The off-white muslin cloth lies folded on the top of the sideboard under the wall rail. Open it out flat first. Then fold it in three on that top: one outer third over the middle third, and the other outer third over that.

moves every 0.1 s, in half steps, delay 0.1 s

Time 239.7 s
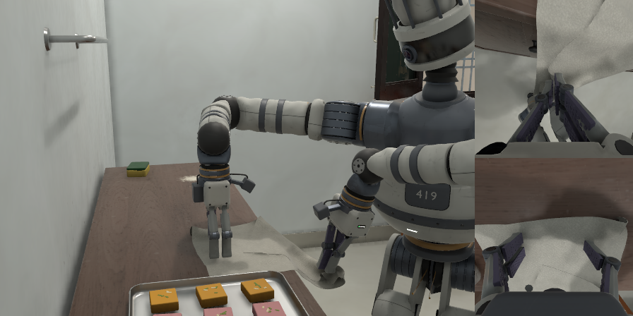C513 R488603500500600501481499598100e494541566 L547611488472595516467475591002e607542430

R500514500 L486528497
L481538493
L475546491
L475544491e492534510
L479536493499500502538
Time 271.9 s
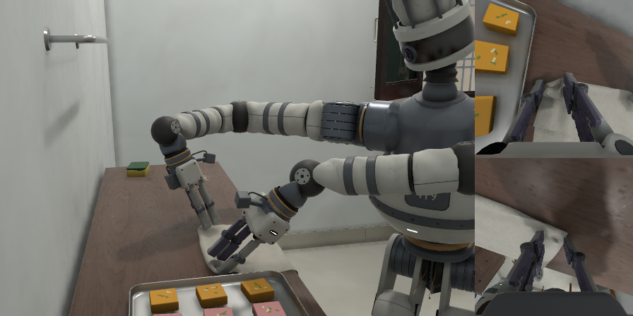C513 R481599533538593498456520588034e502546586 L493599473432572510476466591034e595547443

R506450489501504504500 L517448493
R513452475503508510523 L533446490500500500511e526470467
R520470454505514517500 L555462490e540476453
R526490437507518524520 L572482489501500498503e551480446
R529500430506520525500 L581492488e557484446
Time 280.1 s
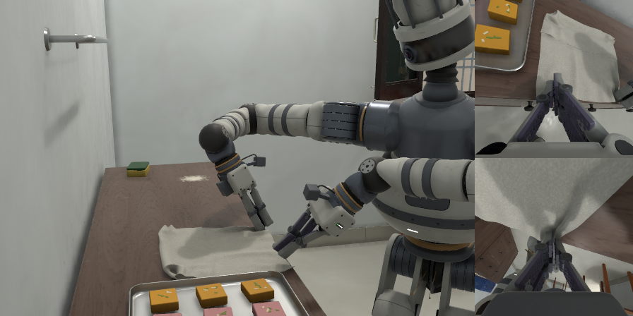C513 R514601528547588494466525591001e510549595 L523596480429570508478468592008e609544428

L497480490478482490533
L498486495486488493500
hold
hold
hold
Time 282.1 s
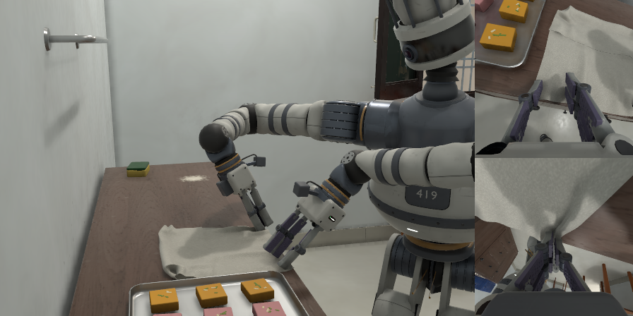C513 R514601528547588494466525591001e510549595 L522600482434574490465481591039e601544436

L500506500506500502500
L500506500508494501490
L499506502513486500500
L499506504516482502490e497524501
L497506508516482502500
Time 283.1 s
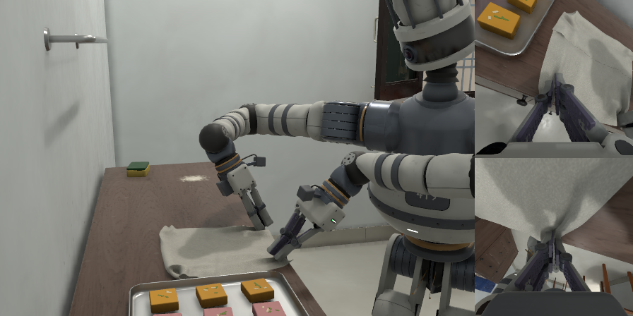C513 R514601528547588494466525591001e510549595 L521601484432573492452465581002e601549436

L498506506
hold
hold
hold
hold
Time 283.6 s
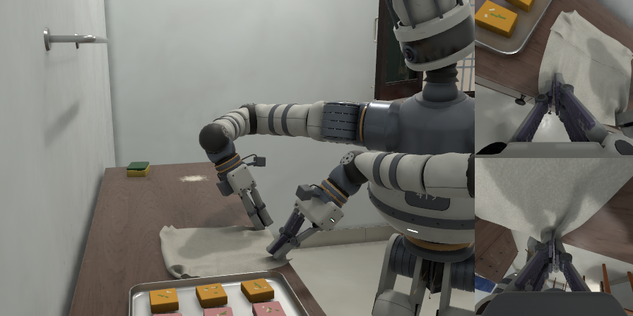C513 R514601528547588494466525591001e510549595 L521601485432573492452465581002e600549437

hold
R511494506503500492500 L513496500
R526482511503500484500 L527486501
R535474515503500480500 L535476502e514488486
R538474518502500477500 L542476502e514490486
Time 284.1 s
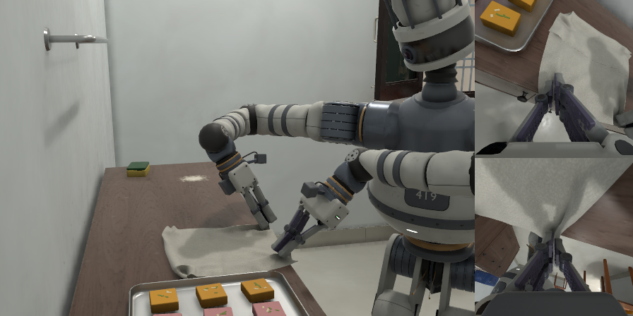C513 R518598530555584495469526591001e511549596 L525598486432573492453465581002e602547435

R546478520497498473500 L549480505e516488484
R551482522494498470500 L557482507e516488484
R554484521490498469500 L561480509e515488486
R548482521489498471500 L555482507
R519468513485498482500 L525468502499502496500
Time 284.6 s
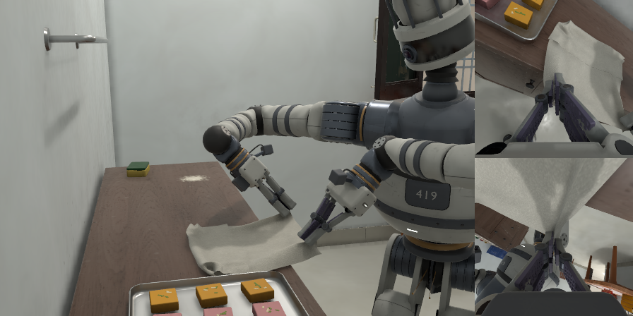C513 R530593535572569491475538589001e516551601 L538593487432573492453465581002e605545431

R488454504482500496500 L492454497500506494500
R465452496483502505500 L468450493500508494500e502470501
R454456492485502507500 L459456490501506496500e499480504
R448462490488502509500 L455464490501506496500e494484506
R446470490493502508500 L453472490501506498500e490486509
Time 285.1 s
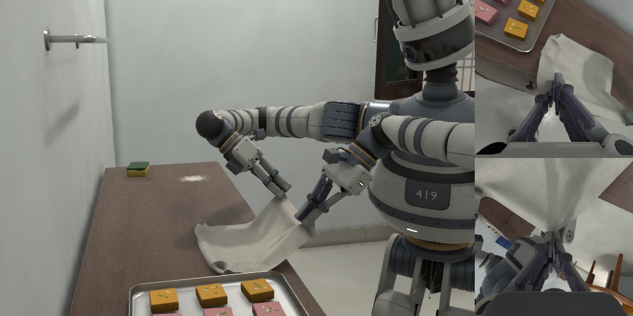C513 R523581535571567480475551583001e518552603 L533581486436577496455467583002e606537431

R445474489495502509500 L450480491501506498500e490492511
R445478489497502509500 L452482492e488494515
R451480489497502509500 L458484492500504500500e488494515
R458484492497502508500 L465488492501504498500e490498511
R475492493498502506500 L479494495
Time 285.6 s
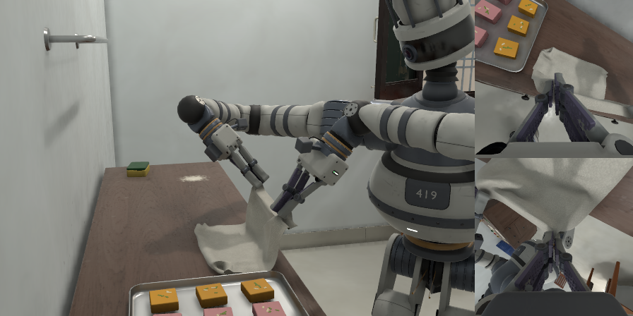C513 R511575533567571477473552581001e513550599 L522577484438578499458468585002e603536434

R491498497
hold
hold
hold
hold
hold
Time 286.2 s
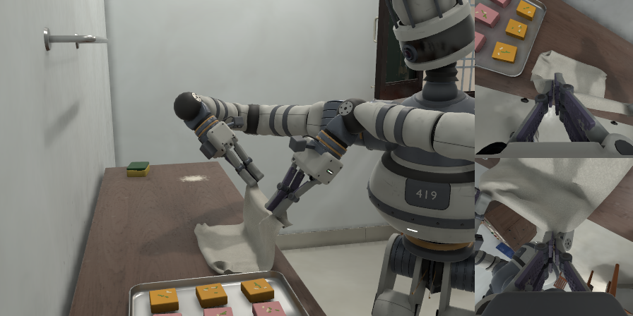C513 R509575532565572476473552581001e512550598 L520577483438578499458468585002e602536435

L502500501
hold
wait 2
R478504496 L482504496499502502500
R457508491503500499500 L467508492499506504500
R443510488503500497500 L455512490499506504500
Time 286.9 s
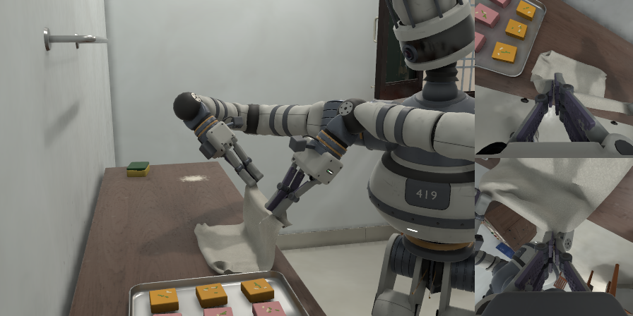C513 R507575532566572476473552581001e511549597 L519577483438578499459468585002e602536435

R441510488504500499500 L451512489499506504500
R441514488504500499500 L450514491501508504500e485522514
R441520488506498500500 L453520490501508504500e485526512
R443530488509498499500 L455526490500506506500e487526512
R447536488511500500500 L459530490500504506500e489526513
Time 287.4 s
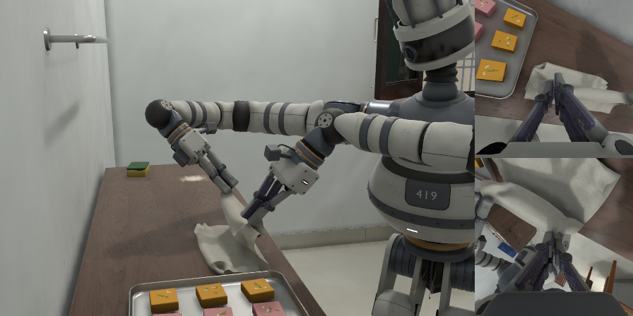C513 R490579529568570480474549583001e501545583 L506581481436577504466467588002e597541440

R453540490513500500500 L463534491500504506500
R457544491512500502500 L465540490500504506500
R465544492511500504500 L471538492500504506500
R472542494513500505500 L479534495
R479540495513500505500 L485532495499502504500
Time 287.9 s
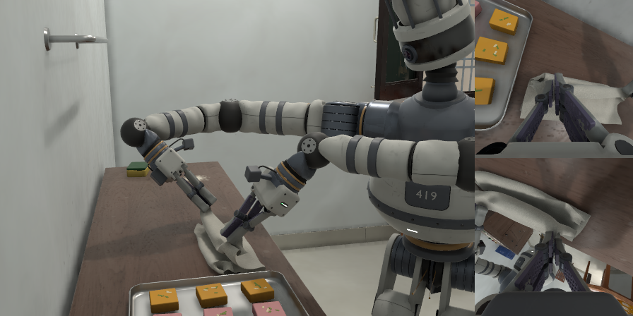C513 R480589527569571487474542587001e496543573 L497590479433574506470465589002e595546443

R482536496511500504500 L487532495e497526508
R488522498508500503500 L491522497499502502500
hold
hold
R500500500
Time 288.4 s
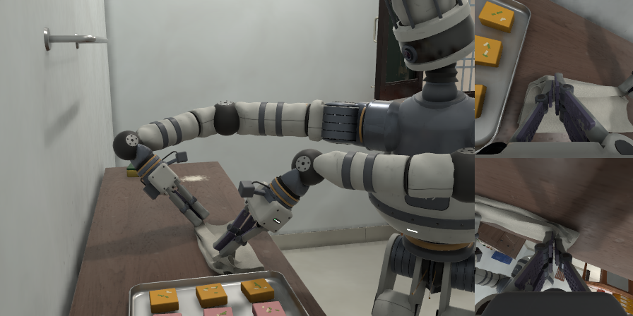C513 R477595526568573492473534590001e494544566 L494596478431572507472465589002e594551444

hold
R504496501 L504498499
R509490503 L513490500499500497500
R516490503 L518488502
R518494504501500498500 L520494503
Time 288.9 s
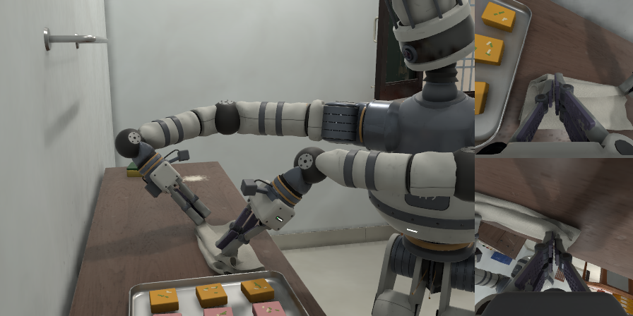C513 R478594526567573492473534590001e494543569 L496594478432573507472465589002e595549443

R516502503504500495500 L518504502501500498500
R511508504504500495500 L516510502
R508510503504500495500 L512512502
hold
hold
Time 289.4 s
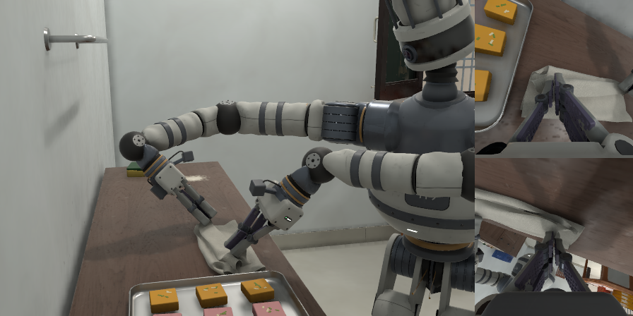C513 R481595526570571494474533591001e495544570 L500596479432573507471465589002e597550441

hold
R509482503495500502500 L506484500499498497500
R521462507489500502500 L514468503
R530448511484500503500 L521456505499496497500e505476491
R537446511482500502500 L526456505499496496500e507476492
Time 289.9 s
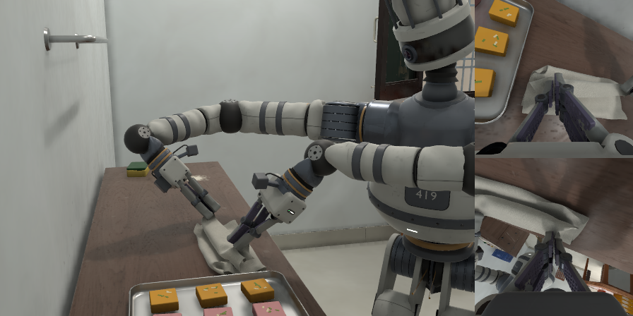C513 R484590527568572490474537589001e496544574 L502591480433574506470466589002e597547440

R541450510484502503500 L530458506499494496500e507474492
R549454511485502501500 L533462508499494496500
R555462513487500502500 L539470510500492494500
R557468512487500502500 L542474508500494494500
R557480512489500500500 L543482509500494494500
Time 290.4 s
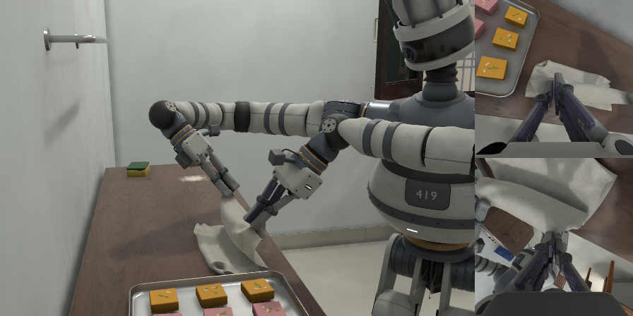C513 R496579530565573480472548583001e504546588 L511581481435576502464467587002e599541437

R555490511492500497500 L543492509501494496500
R549498511 L541496510501494496500e510496491
R540502508497500497500 L533502508
R508504501499500497500 L507506505
R472508494501500496500 L478510496500502500500
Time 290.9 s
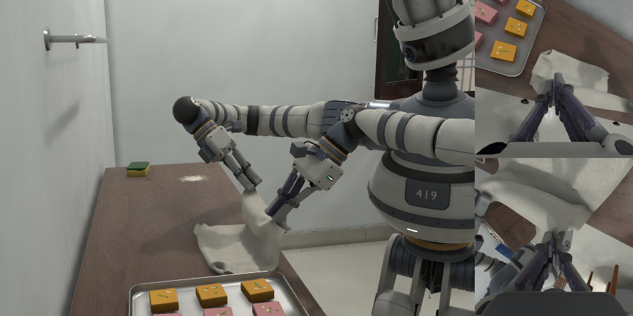C513 R508578532565572476473552581001e512551597 L520579483437578500459467585002e603538434

R450510491503498497500 L460512492499506502500
R447512488505498498500 L458512494499508504500
R449512488 L460512494501508504500
R450518491504500499500 L460516492501506504500e488522511
R452524492508500501500 L460522492500506506500e490528509
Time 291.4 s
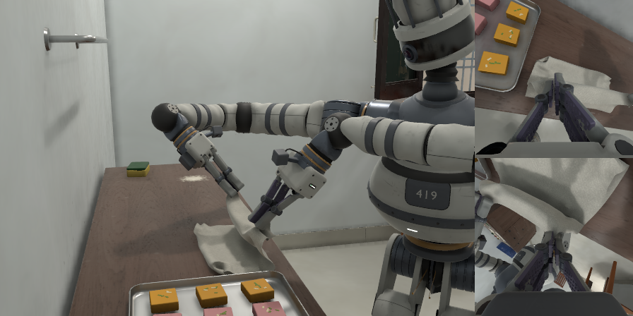C513 R494581530568570479474550583001e504546588 L510583481436577503464467587002e599541437

R455532488513500500500 L464526494500506506500e490526509
R459534490513500500500 L470528496500506506500e493524508
R465538492513498500500 L474532495500504506500
R470536494513498500500 L476530496501504504500
R477534494513500498500 L480528495499504502500
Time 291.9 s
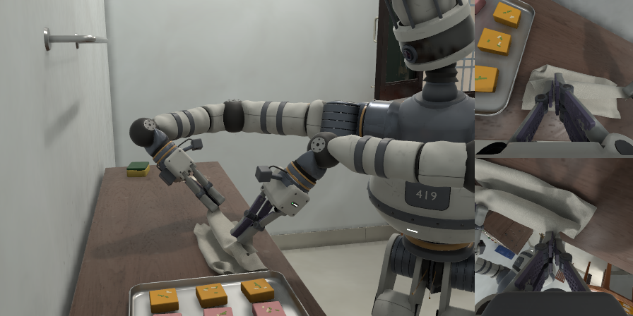C513 R485589528569571486474542587001e498544579 L502590480433574505469466589002e598546439

R480532495513500498500 L484526497
R482528496513500500500 L486524497499502502500
R488518498 L492516497
hold
L500500500
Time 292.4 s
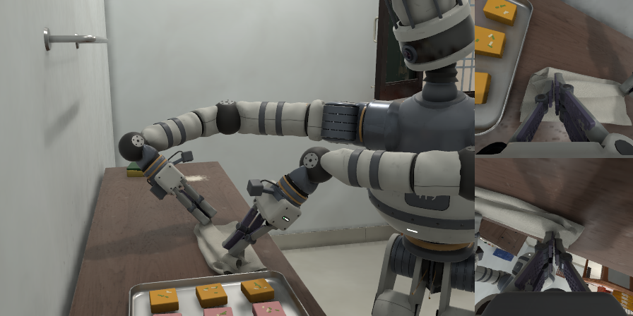C513 R481595527570571493474535590001e495544569 L499595479432573507471465589002e596549441

L500500500
hold
R506490502497500501500 L506492500
R516470503491500501500 L514476503499498497500e505490493
R527454507482500502500 L522460504499496497500
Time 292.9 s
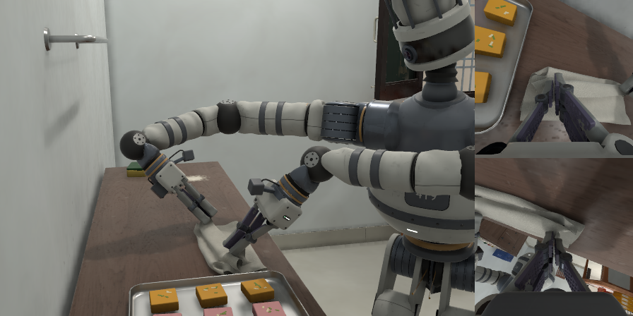C513 R482593527569571491474537589001e496544573 L500593479433574506471465589002e597548441

R537444511478500503500 L528454506499494496500
R545444512480502502500 L534456506499494496500
R551452512487502502500 L540460508499494496500
R557460512489500502500 L543466509500494494500e513478488
R561466513490500503500 L545470510500494494500
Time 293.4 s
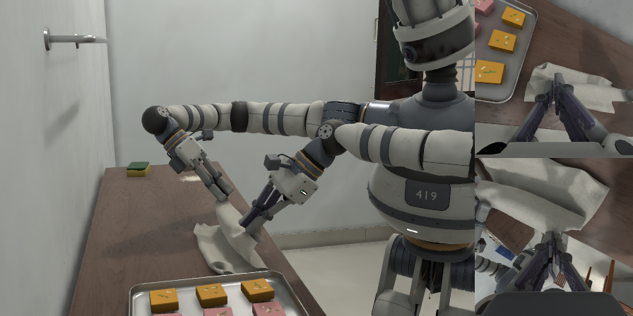C513 R492581529566572480473548584001e502546586 L508583481434575503465467588002e599542438

R563474514493500502500 L547478510500494494500
R559486512494500498500 L549490511501494496500
R555494511 L547496510501494496500
R550500509497500497500 L543500509499496496500
R526506505 L523506506e503504497
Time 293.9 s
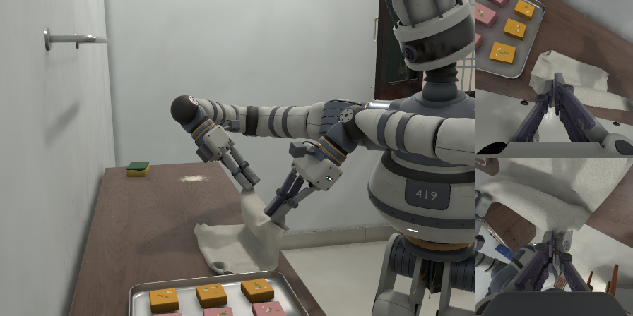C513 R508577532565572476473551581001e511551596 L521579483436577500460467586002e603537434

R492514497501498496500 L494516500500500500500
R465520492506498496500 L470522496501502503500
R451524489507500498500 L462526493501504504500
R451526489508500501500 L464524494501504504500
R453530490511500500500 L464528494500504506500
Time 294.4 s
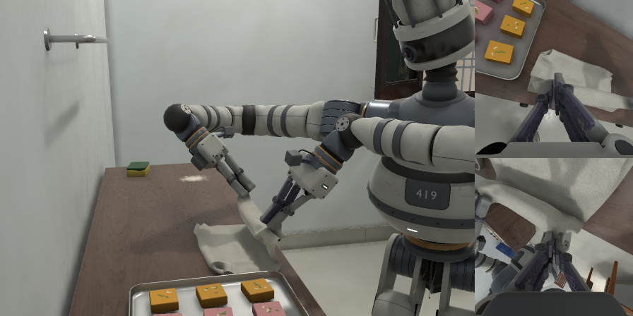C513 R502581531567571479474549583001e509550594 L517584482436577500461467586002e602540435

R455534490511500500500 L465528492500506506500
R457536489513500500500 L468532493500506506500e494530504
R465536492515498501500 L472530494500506506500e494530506
R471534492515498499500 L476530496e494524506
R475532493513500498500 L480526497499504502500e495516507
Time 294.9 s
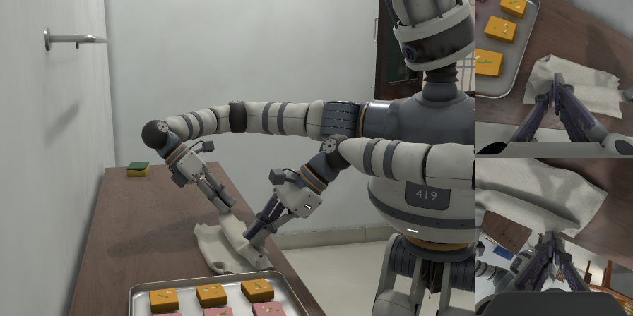C513 R492590529569571488474540588001e501546584 L508591481433574503467466588002e600546437

R477532494513500498500 L486526497e495516507
R482524496511500500500 L491518497
L494510498
hold
R500498500501500503500
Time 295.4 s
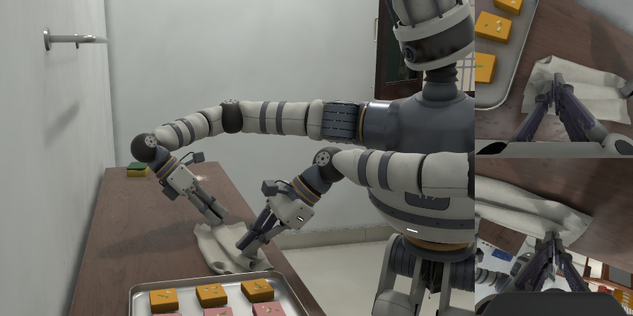C513 R488596528570571494474533591001e497544576 L505596480433574504468465588002e599549438

R500500500
hold
R499500502 L500500500
R494498500 L492498499
R488496498500500500518 L484496497500502500518
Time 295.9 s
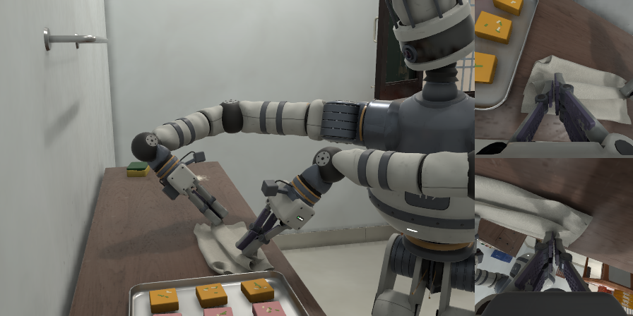C513 R487596528570571494474533591001e497544575 L505596480433574504468466588002e598549439

hold
R496500499 L496498499
hold
hold
hold
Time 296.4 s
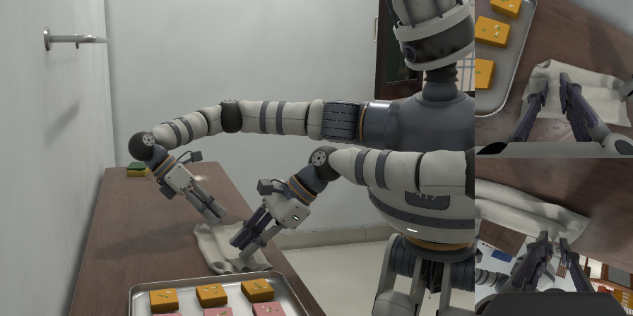C513 R486595527570571494474533591019e496544574 L503596480433574505469465588020e598549439

R500500500500500500514 L500500500500500500514
R499500504 L501500496
R499500510 L501500490
R497500516 L503500484
R497500516 L504500482
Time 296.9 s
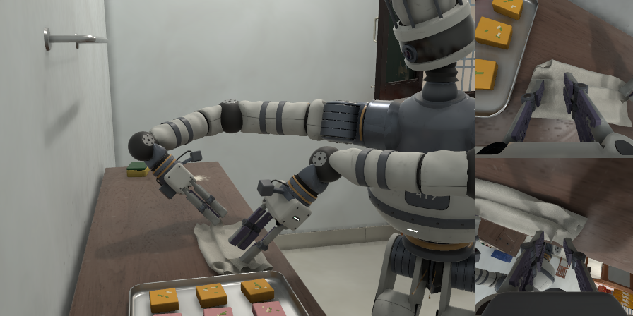C513 R486595529570571494474533591033e497544575 L504596478433574505469465588034e599549438

R497500514 L503500486
R499496510 L499498491
R492478506 L493480491
R487460500499500502503 L491458490500498500504e497482501
R490454492503500510500 L503450484e507478492
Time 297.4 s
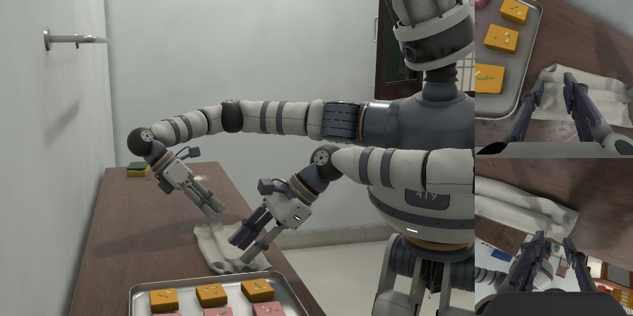C513 R484592532570571494474533591033e497544576 L503593475433574505468465588034e599547437

R496458486506500519500 L521454478500500500508e519478477
R505470479507500528500 L536460470e533478465
R513482475508500532500 L547472468500500500511e540484459
R514486473506500536500 L552474467e546484459
R513488475506502536500 L554480468501500498503e547488462
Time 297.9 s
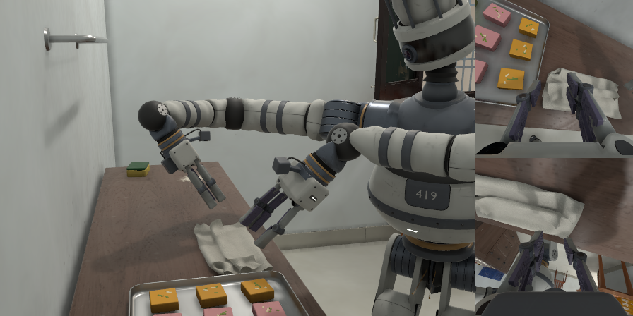C513 R485584527552585498468521592036e498543578 L511582469432573504468466588045e606542431

R514486473504502535500 L554476468e549486464
R515488476506500532500 L552480467e550488467
R514490477507500528500 L546482472e546490472
R510492482505500523500 L538484477e536490481
R506496489502500513500 L521494488
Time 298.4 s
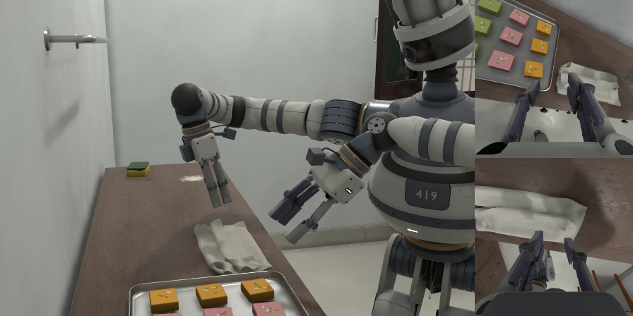C513 R489581520522597504465504594036e499541579 L525576460432573504468465588048e620539421

L506498496500500500503
L500502500
hold
hold
hold
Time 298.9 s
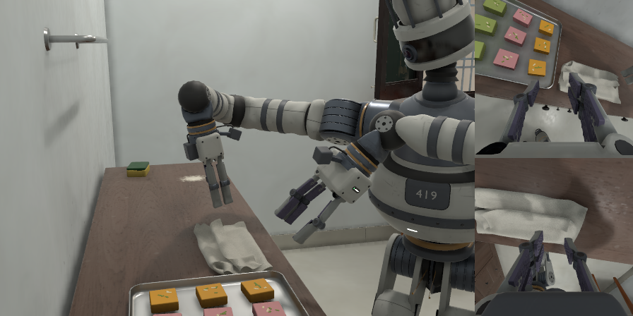C513 R489581520520598504465504593036e499541579 L526576460432573504468465588051e621538420

hold
R506504496499486502497
R512508489497470503495
R515508486496462505500
R515508488496462505500
R515508488496462505500
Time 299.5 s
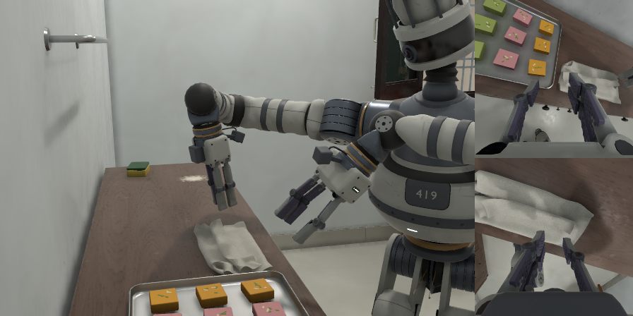C513 R492583517516599506443504582031e498541578 L526576460432573504468465588051e621538420

R515508488494462504495
R515508488494462504500
R515508488496462505500
R515508488496462505500
R515508488497462503496
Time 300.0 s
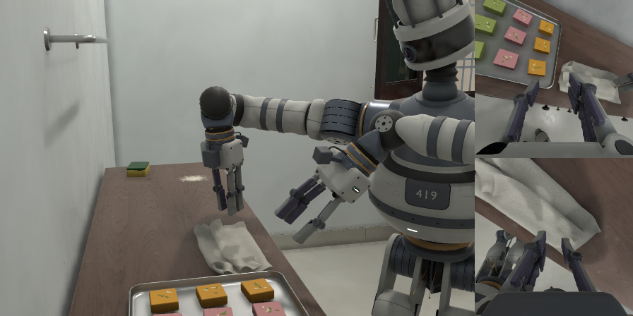C513 R495585514509599507420503560026e498540577 L526576460432573504468465588051e621538420

R514508490495462502500
R515508488494464504500
R515508488496464505500
R515508488496462505495
R515508488494462504500
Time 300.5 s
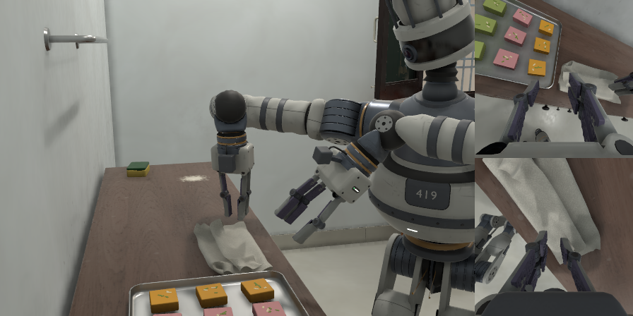C513 R499587511503600505405501530019e497539575 L526576460432573504468465588051e621538420

R514508490494462504500
R514508490496462505500
R514508490497462503496
R512510491497462503500
R509516493496466505500
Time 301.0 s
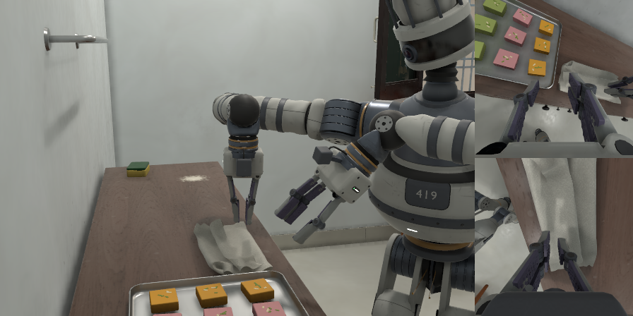C513 R503589509498600502400498495013e497539574 L526576460432573504468465588051e621538420

R508530494497478503500
R506544494497490501500
R503544497
R502536501
R502528501
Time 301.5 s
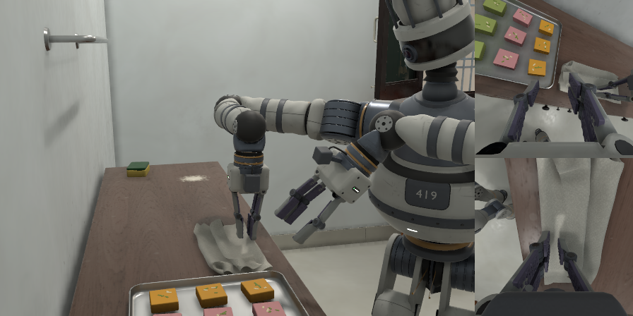C513 R504598507496600500402496481013e497541574 L526576460432573504468465588051e621538420

R500524500498500499512
R500516500
hold
hold
hold
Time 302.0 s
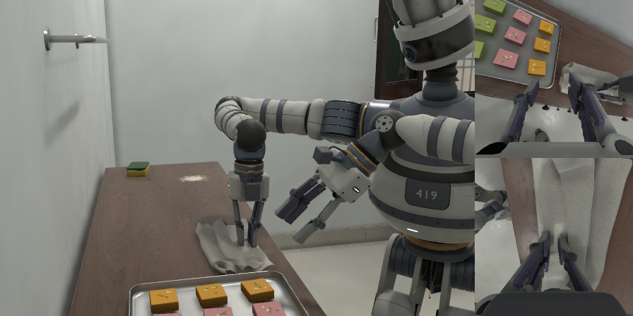C513 R504602507496600499402496481014e497542575 L526576460432573504468465588051e621538420

hold
R499506502502500501513
R494504500501500498500
R488504498501500496516
R484504498
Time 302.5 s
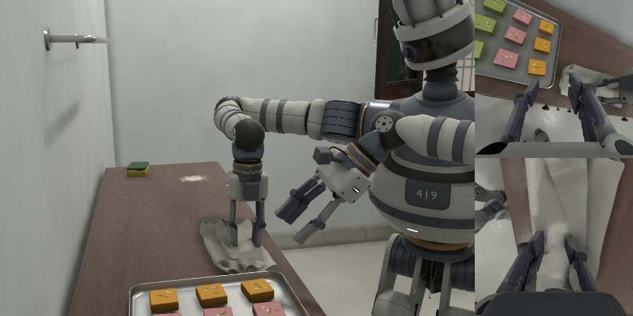C513 R503602507497600499402497481049e497541574 L526576460432573504468465588051e621538420

R484504498501500498515
R484504498
R484504498500500500514
R484504497
R484502497500500500515
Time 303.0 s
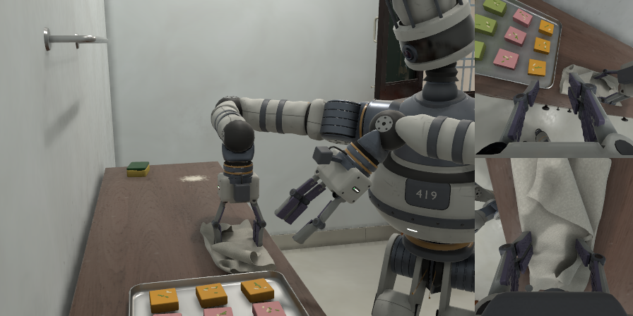C513 R499602506499600500402499481077e497541574 L526576460432573504468465588051e621538420

R484502497
R484504497
R484506497
R486506497
hold
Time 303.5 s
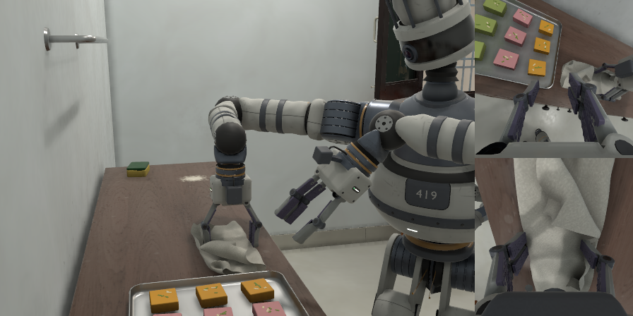C513 R495603506499600500402499481090e496541573 L526576460432573504468465588051e621538420

R497500501
R500486500
R500468500
R500450500
R500440500e501498496
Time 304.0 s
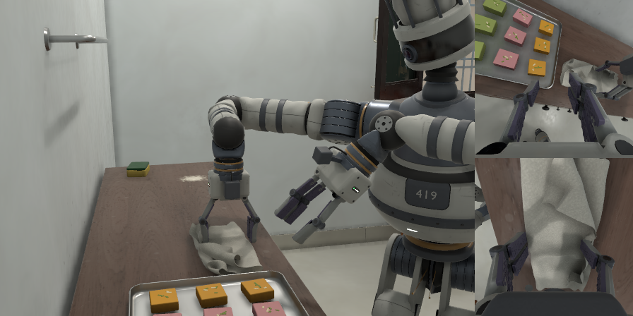C513 R495599506499600499402498481090e496541573 L526576460432573504468465588051e621538420

R500448500e498496493
R500462500
R501478498
hold
hold
